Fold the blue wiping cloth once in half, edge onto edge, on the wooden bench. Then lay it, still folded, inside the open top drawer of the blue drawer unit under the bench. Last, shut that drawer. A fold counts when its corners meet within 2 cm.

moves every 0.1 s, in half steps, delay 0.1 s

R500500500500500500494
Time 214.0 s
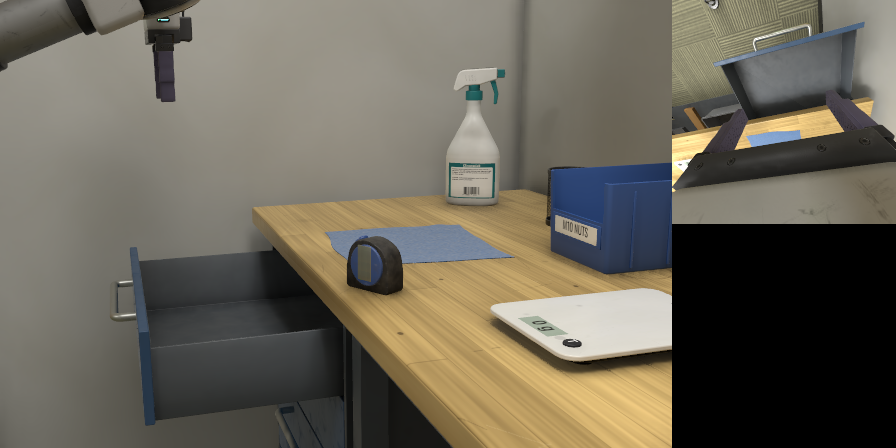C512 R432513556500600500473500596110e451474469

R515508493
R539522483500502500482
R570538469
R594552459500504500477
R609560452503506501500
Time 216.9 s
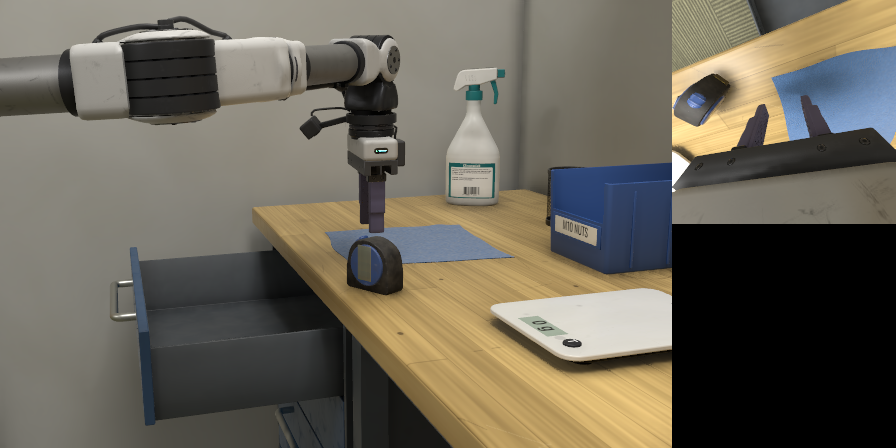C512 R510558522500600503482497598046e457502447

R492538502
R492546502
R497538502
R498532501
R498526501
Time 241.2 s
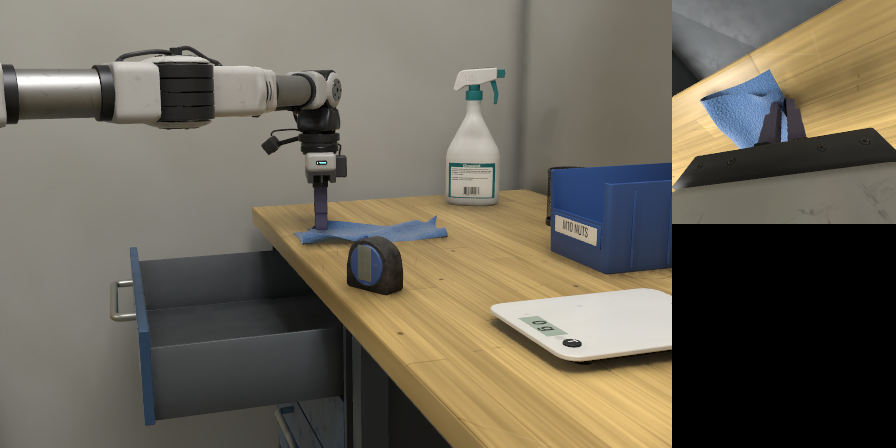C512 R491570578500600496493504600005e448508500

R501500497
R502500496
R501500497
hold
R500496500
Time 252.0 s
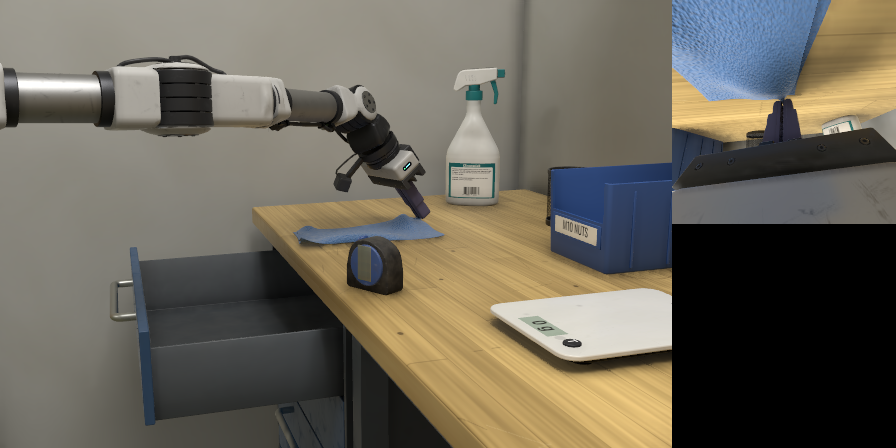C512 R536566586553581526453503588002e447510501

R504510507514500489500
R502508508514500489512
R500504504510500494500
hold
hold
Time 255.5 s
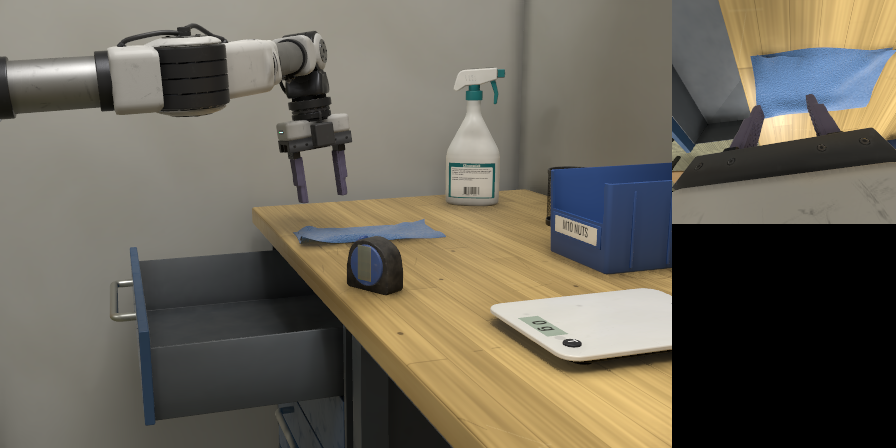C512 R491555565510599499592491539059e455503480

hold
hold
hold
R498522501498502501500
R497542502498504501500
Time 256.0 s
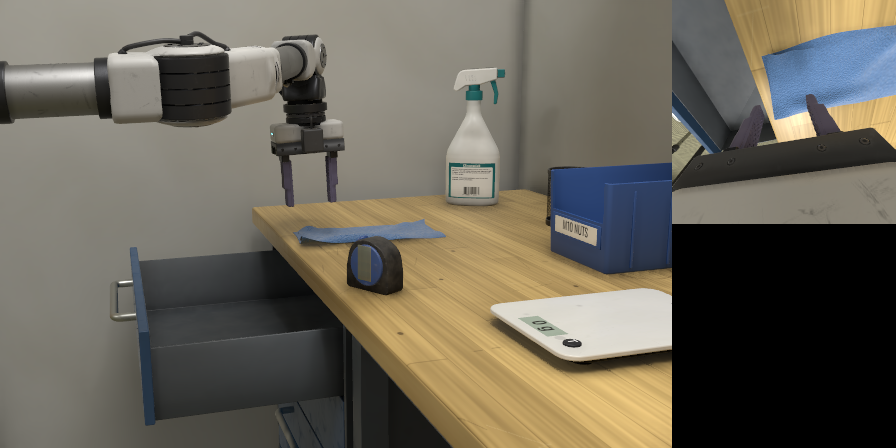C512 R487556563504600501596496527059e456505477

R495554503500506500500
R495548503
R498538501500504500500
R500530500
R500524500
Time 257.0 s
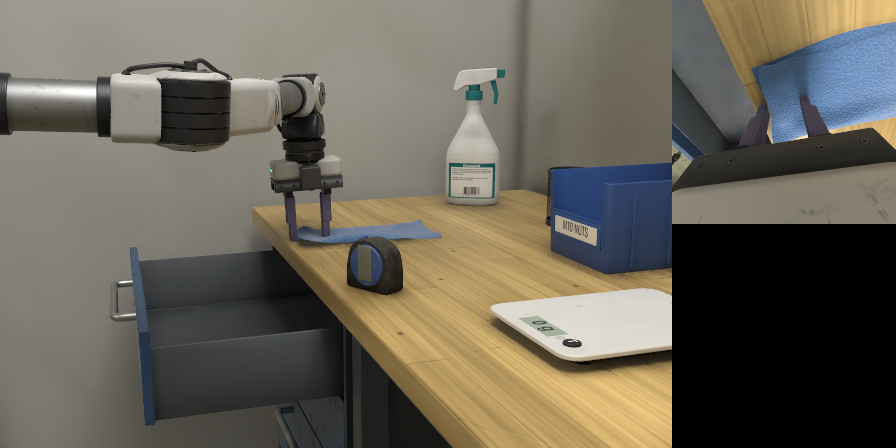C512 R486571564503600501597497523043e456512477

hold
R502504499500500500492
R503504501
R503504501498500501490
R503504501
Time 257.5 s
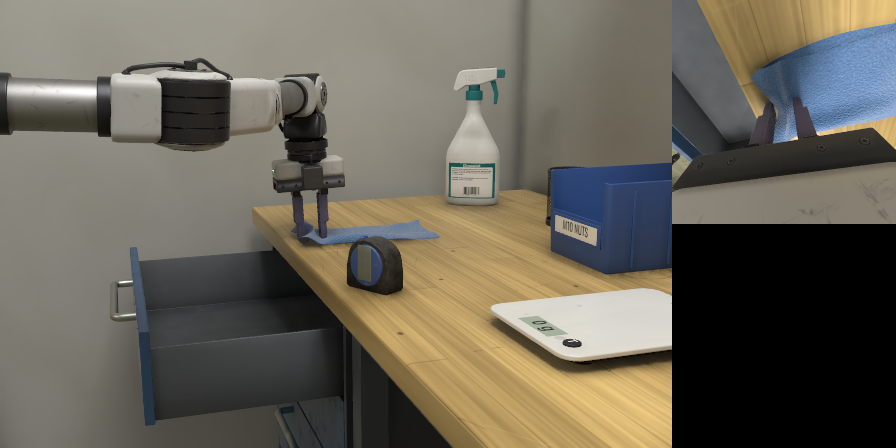C512 R487571564504600501597496522019e456512477

R503506501498498501493
hold
R503506501500500500495
R503506501500500500495
R504506500
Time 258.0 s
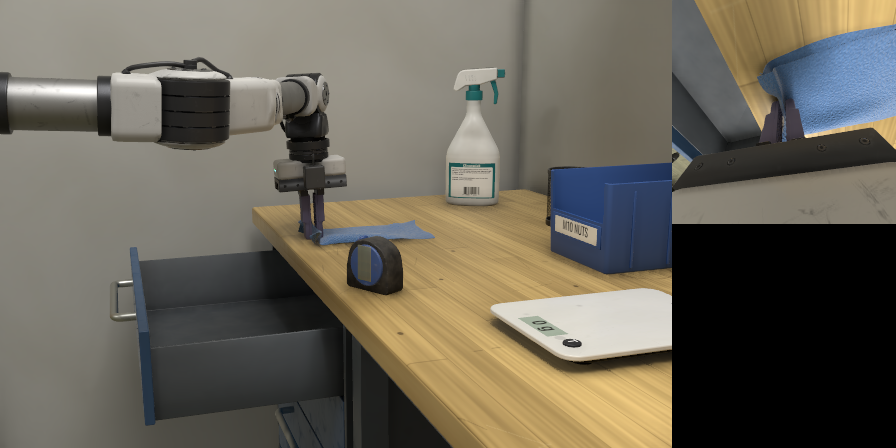C512 R488571564504600501597496523007e456512478

hold
R503504501
R503496501
R503486501
R503474501
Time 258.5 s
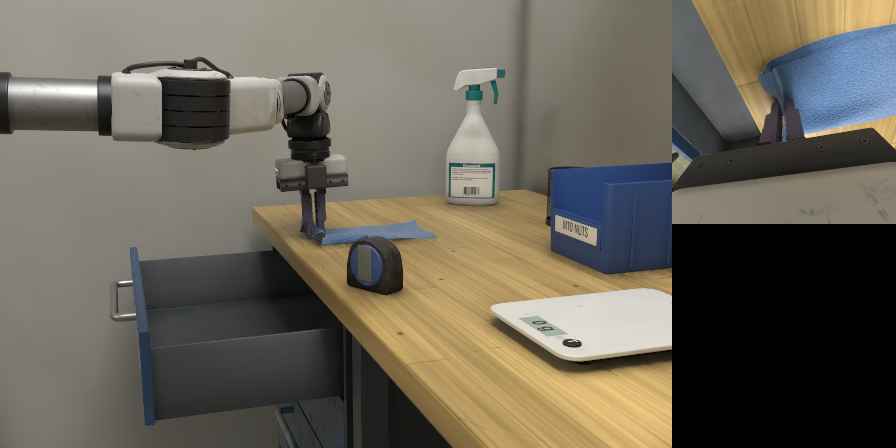C512 R488570564504600501597496523007e455511478

R502468499
R503472501e499492498
R503480501e499500503
Re499500503
R500496500
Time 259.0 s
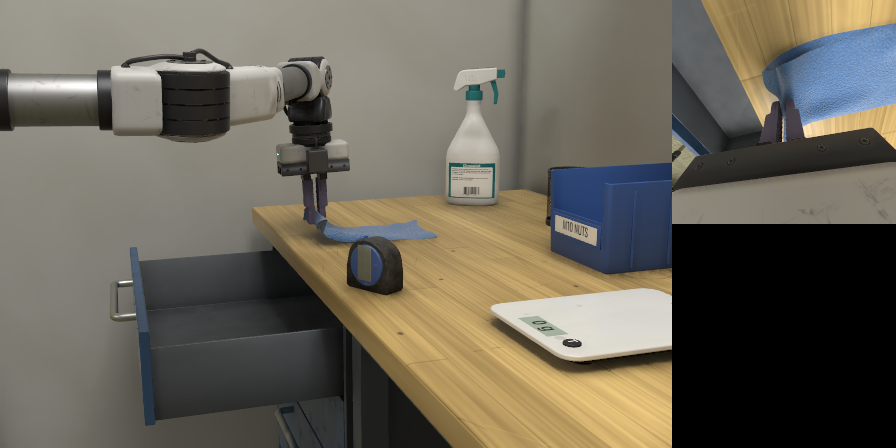C512 R489564564504600501597496523007e456509479

hold
hold
hold
hold
hold
R500472500501500502500
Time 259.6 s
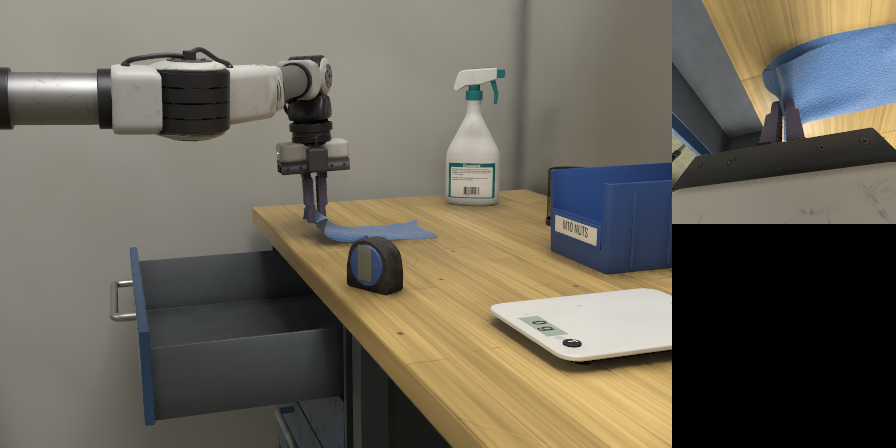C512 R489564564504600501597496523007e455509479

R498442501499500503500
R492414502500496504500
R483404506498490504500
R472398512498480504500
R459400518498470504500
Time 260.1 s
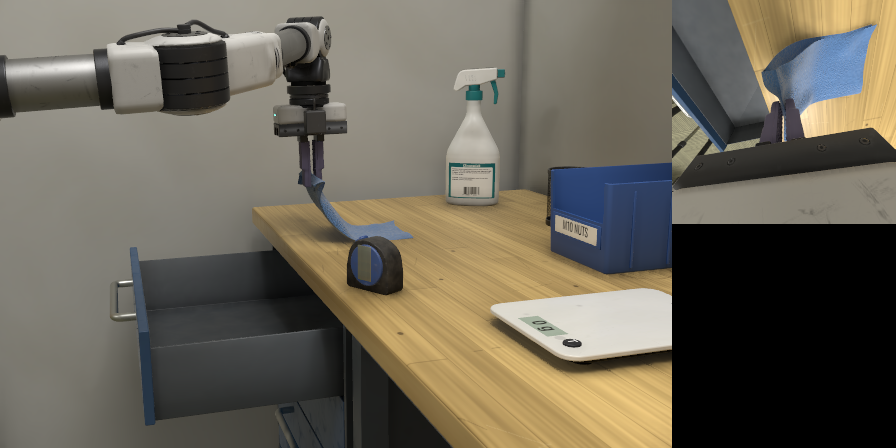C512 R487547565501600500596499527007e455501480

R445406525499460503500
R435414528501452502500e486442520
R428428535500446500500e483446522
R428442535498444501500e482458528
R428462540498444501500e480462529
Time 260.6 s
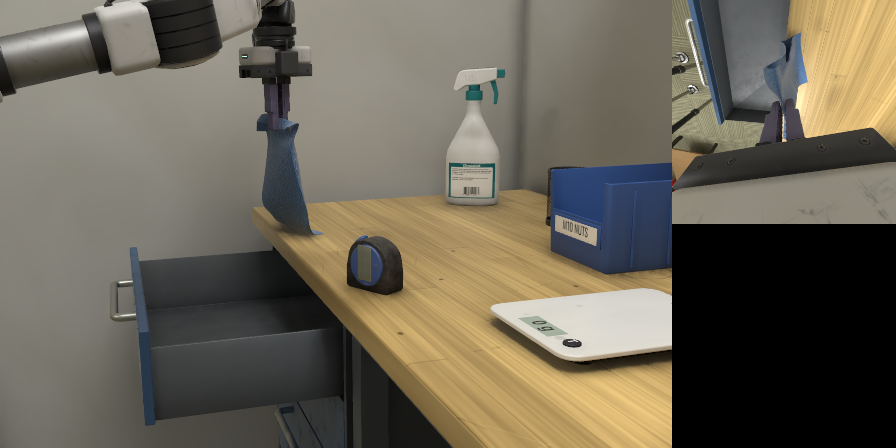C512 R472525572500600500578500562007e452488485

R432478542500444500500e482470528
R435496543500444500500e484486531
R437508546501444502500
R438520548499444503500
R439526549500446500500
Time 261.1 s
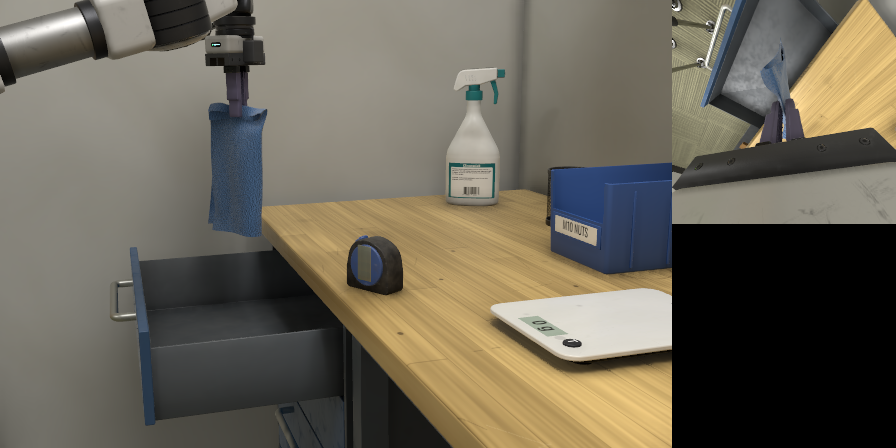C512 R455522582500600500540500592006e448482493

R439534549500446500500
R443544549500446500500
R452564544500446500500
R461580536500450500500
R471592522501460502500
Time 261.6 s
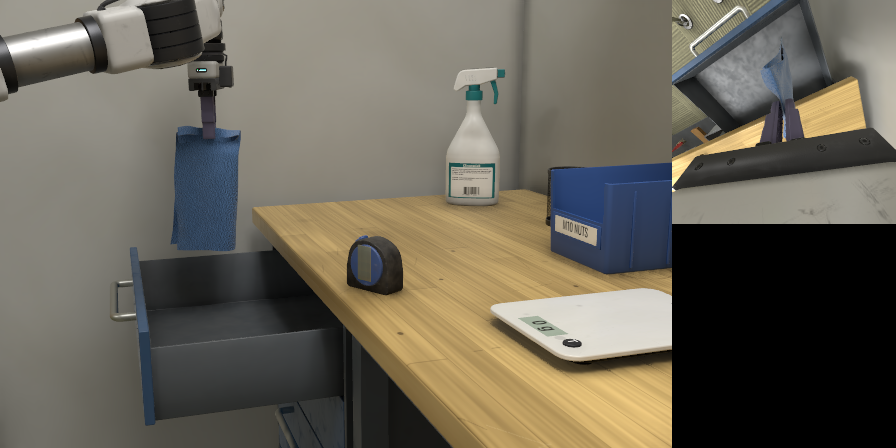C512 R441534594500600500494500600006e444488504

R484598508501470502500
R497596488500480500500
R504588472500488500500
R511580460
R511576453
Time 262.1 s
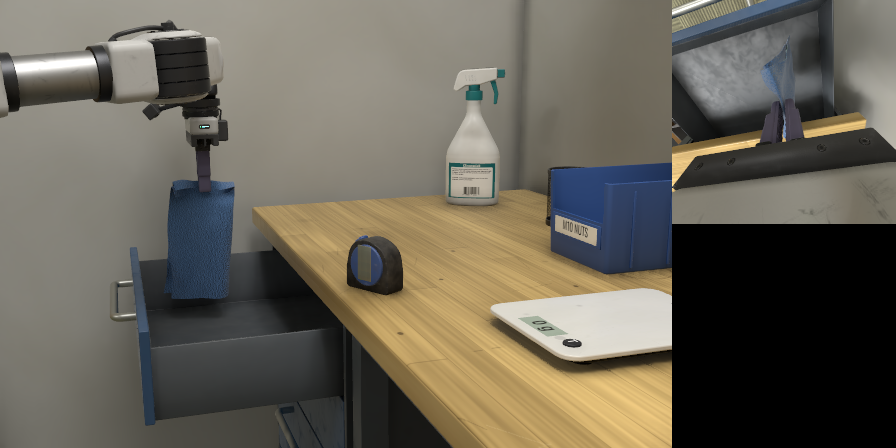C512 R439557592500600500474500596006e446500503

R515570444
R517562436
R522552428
R521548424
R521546424
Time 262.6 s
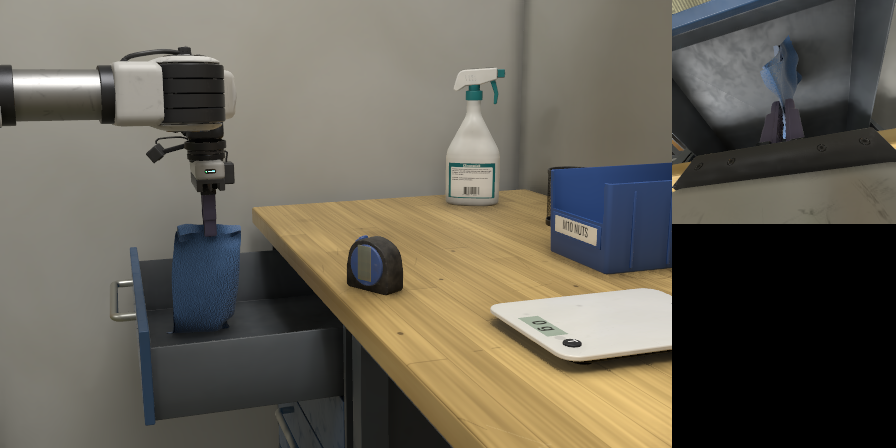C512 R443573577500600500474500596006e453508489

R520548426e516528427
R519552427
R520556429
R519560432
R519560435
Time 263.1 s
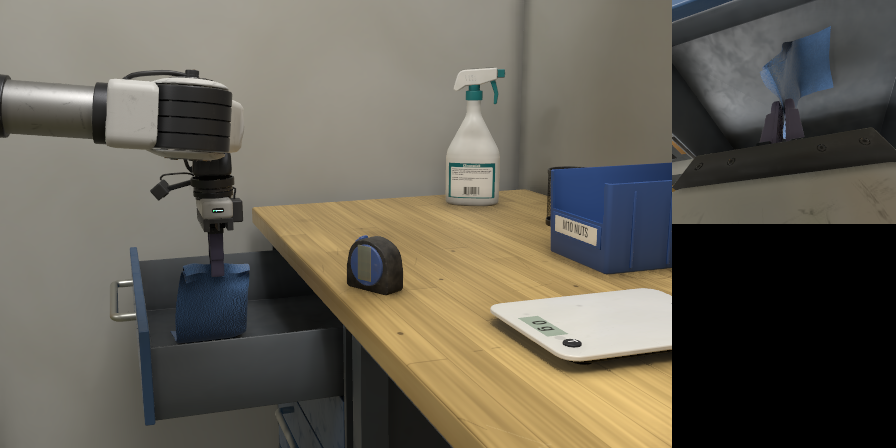C512 R448586559500600500474500596006e457514471

R516562438
R515560441
R514552449
R513544459
R510538466
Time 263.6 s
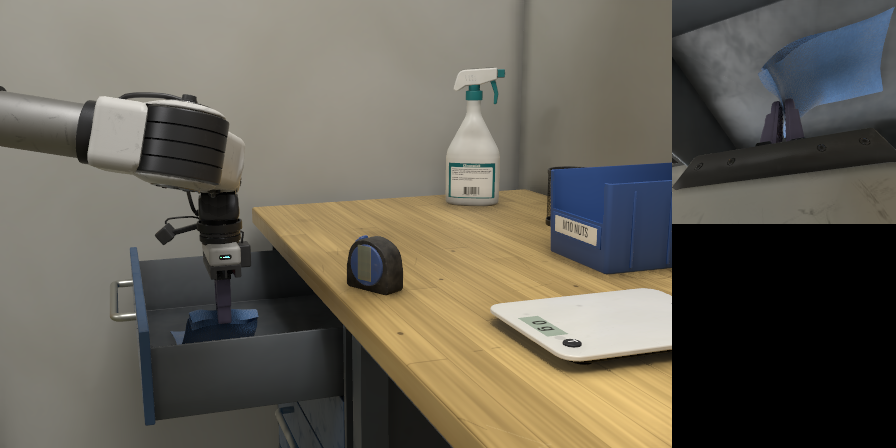C512 R452601544500600500474500597006e457520457

R510540466499498498500
R510540466
R510538466e494522471
R508536467
R508532471
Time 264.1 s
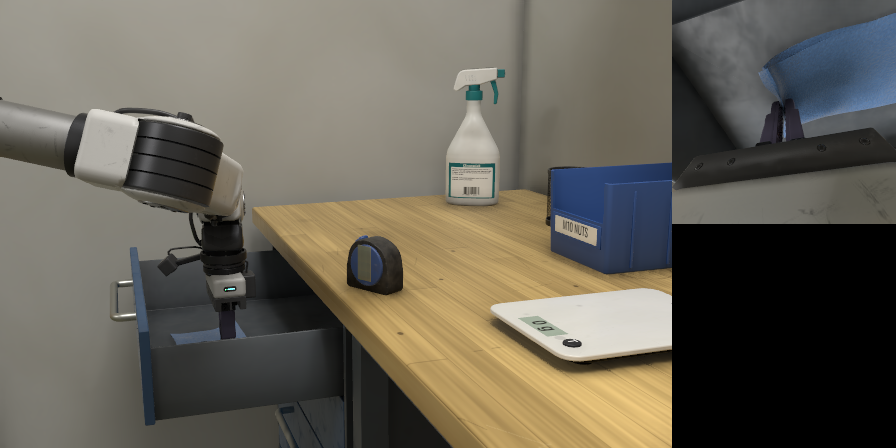C512 R454610536500600500473500596006e455524450

R506518482
hold
hold
R500500500
hold
R500500500500500500534
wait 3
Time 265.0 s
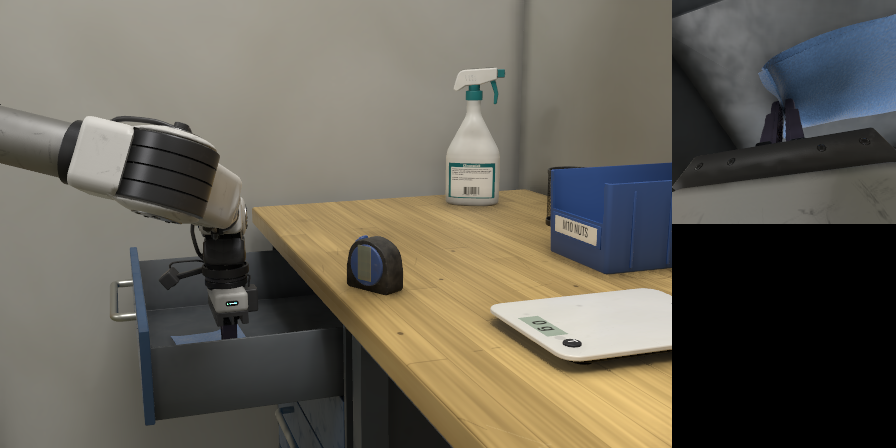C512 R455614533500600500473500596006e455527447

hold
hold
hold
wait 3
R500498500
R500496500
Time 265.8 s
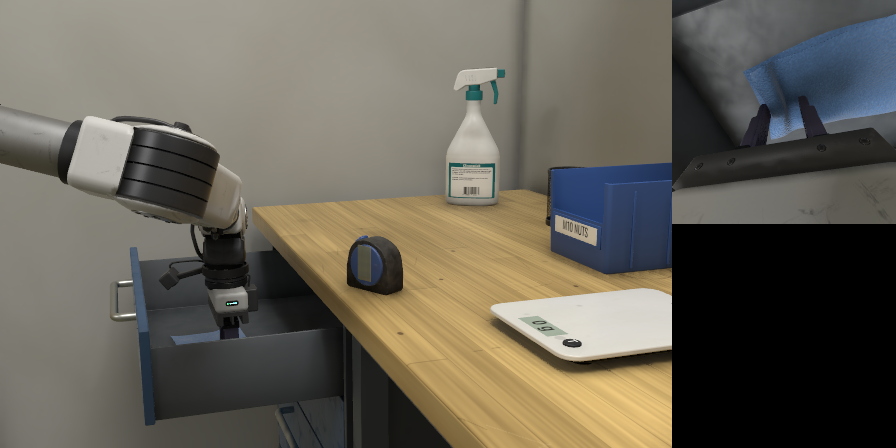C512 R455614533500600500473500596040e455527447

R498480501
R498456501
R497424502
R497398502
R490384504
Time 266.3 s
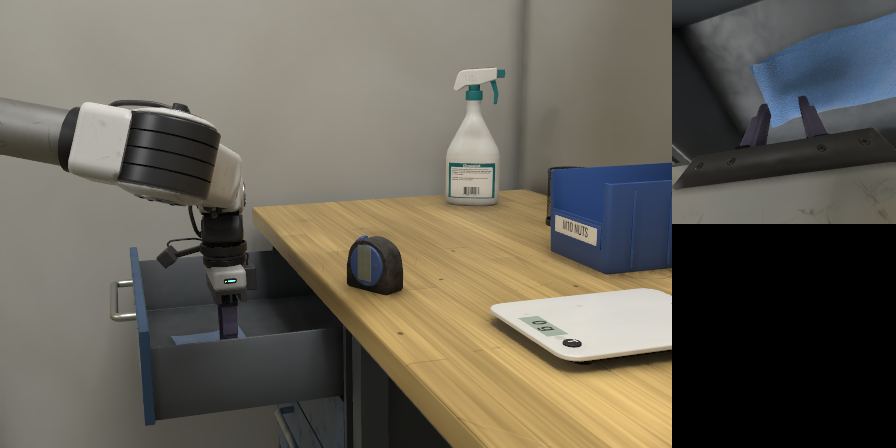C512 R455603533500600500473500596040e455522446

R484380505501500497500e505440492
R464392510503500489500e503446498
R435412516505500478500e504450514
R406440523509500469500e507458538
R389470526509500461500
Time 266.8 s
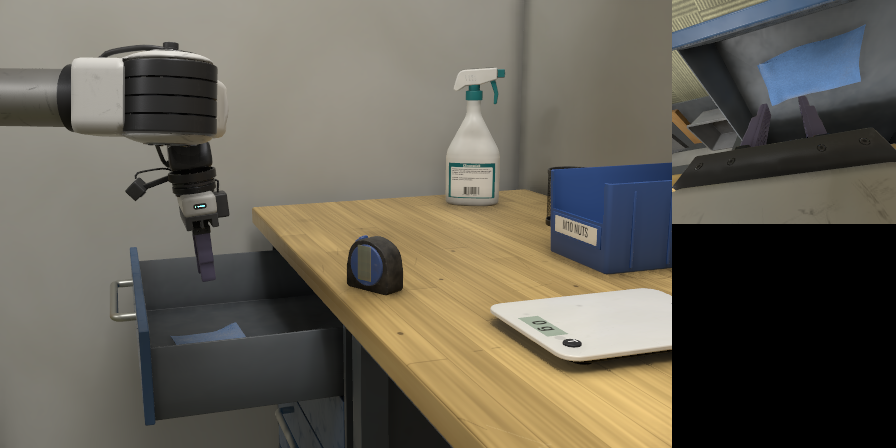C512 R445576535511599503473500596040e457507445

R381492528512500458500
R378502530512500458500
R380500529513500459500
R381500528513500459500e464486689
R392516527512500462500e436474701
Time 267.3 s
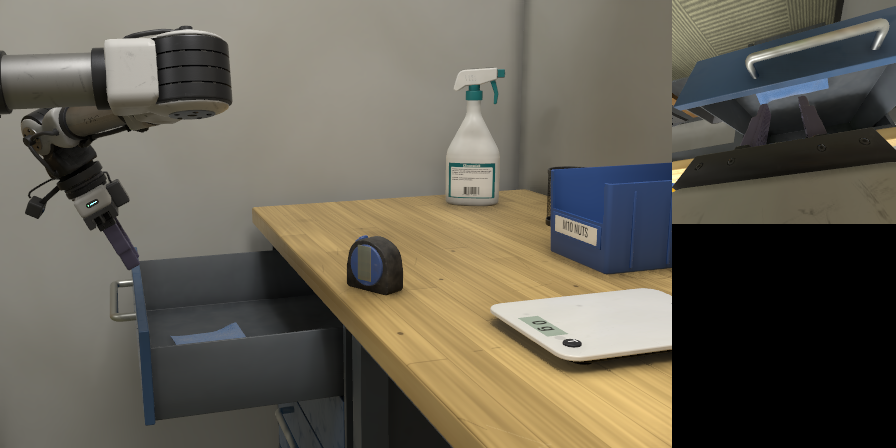C512 R415574542545588512473500596040e457502473

R411542527509500469500e414468692
R437566524506500480500e415492648
R463586520503500489500e441528595
R483590515
R493578511
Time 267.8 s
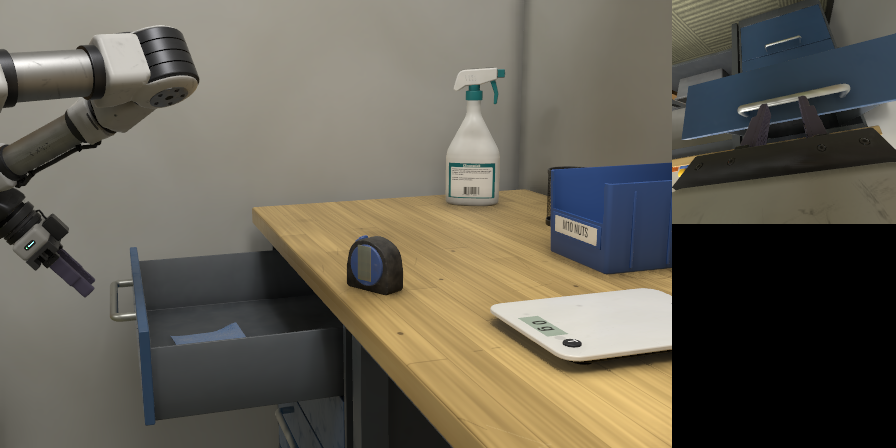C512 R398589548563576517473500596040e439500513

R495552508
R498524504
hold
hold
hold
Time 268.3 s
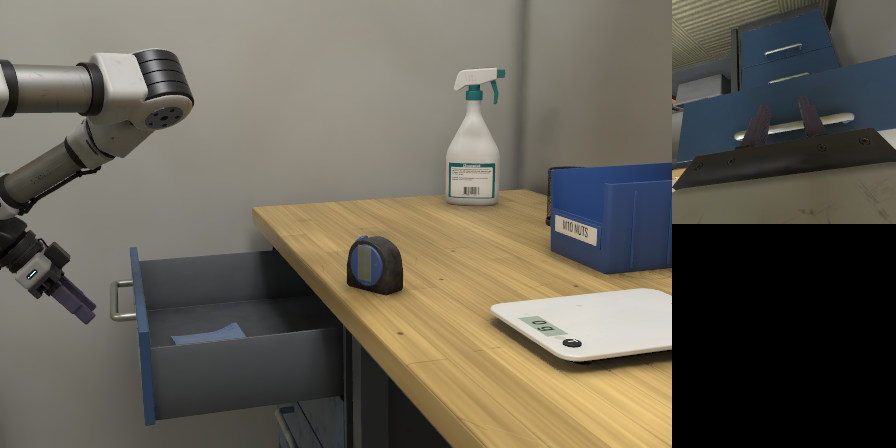C512 R398598549562576517473500596040e436507517

R519500505
R540500511
R552500515
R553500514
R562500516
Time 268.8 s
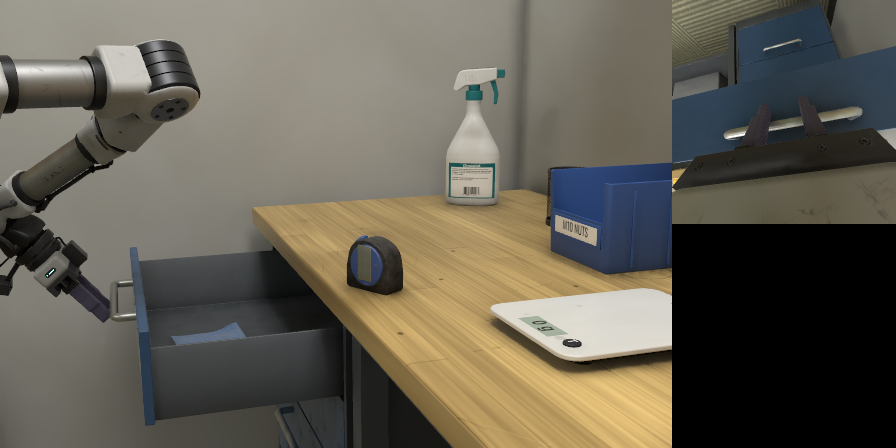C512 R405598551562577517473500596040e439505514

R578498520
R592498523
R595498524e526478454
R597496525e526478451
R598496526
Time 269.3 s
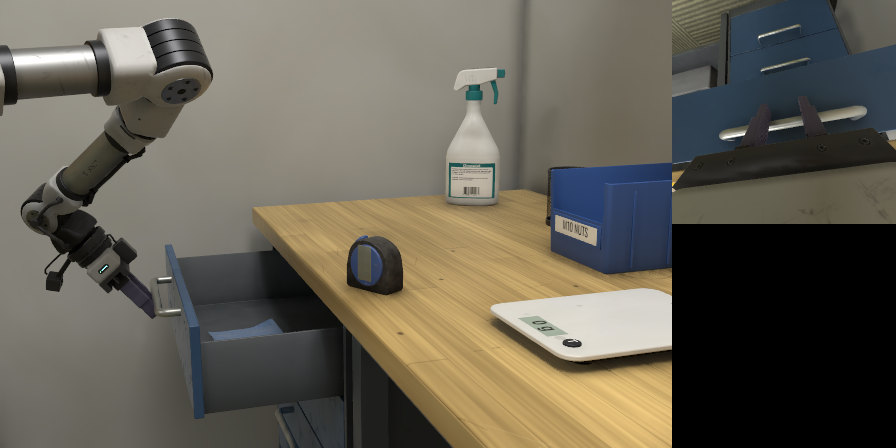C512 R424598557562577517473500596040e445499504

R600496525
R598496526
R597494525
R598494526
R597494525
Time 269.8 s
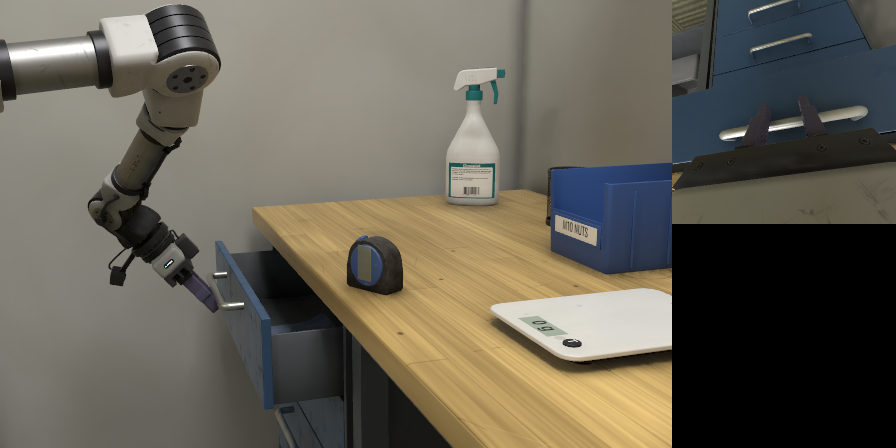C512 R448598563561577517473500596040e449495495

R596494526
R584494521
R570494518
R551494514
R540494511
